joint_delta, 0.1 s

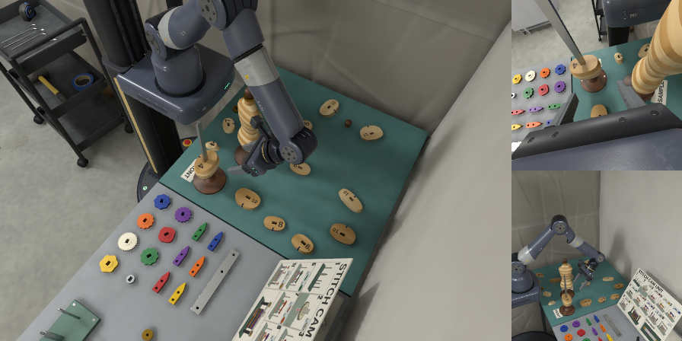R joints 15 54 78 -15 90 -16, 396 -152 158, -69 -8 -72, -11 99 0, 75. Torso joints 590. Base. Camera 727 -592 986, -28 44 -85, 84 55 1

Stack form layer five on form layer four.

R429518450504526491493 B500500500
